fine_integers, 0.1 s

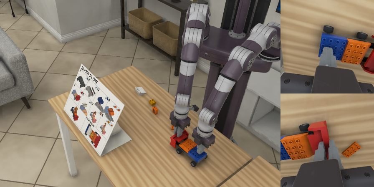R 467 -86 75, 0 0 -100, -38 -93 0, 11. L 523 53 81, 0 0 -100, -37 -93 0, 0. Base. Camera 1451 225 1159, -68 -37 -63, -49 87 1
46689,-8567,7515,-30820,6045,-19,1137,52330,5295,8128,-30833,5968,17,0,0,0,0

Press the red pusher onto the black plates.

46559,-8502,7206,-30822,6041,-14,794,52420,5293,6992,-30824,5965,28,0,3,-1,-1
